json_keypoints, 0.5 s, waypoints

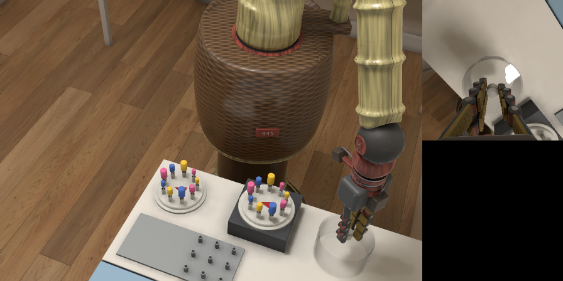R 529 138 93, 0 0 -100, 50 -87 0, 20. Camera 1174 -181 1058, -69 3 -73, 3 100 1
{"arm": {"points": [528.9, 138.4, 213.2, 519.2, 155.5, 93.1, 539.3, 120.6, 93.3]}}

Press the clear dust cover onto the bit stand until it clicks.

{"arm": {"points": [524.0, 128.5, 326.9, 519.4, 136.9, 206.8, 529.5, 119.4, 206.9]}}
